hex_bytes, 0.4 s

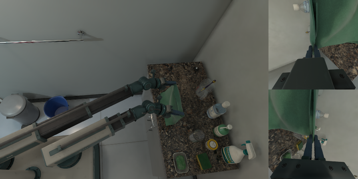R 362 977 324, 91 42 -2, 42 -91 5, 6. L 337 977 536, 87 41 25, -42 91 -5, 6. Camera 2075, 7 90 44, 100 -7 0

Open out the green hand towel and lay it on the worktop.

7F882880A7DA80B81AF098017E07F682380A7FBF14
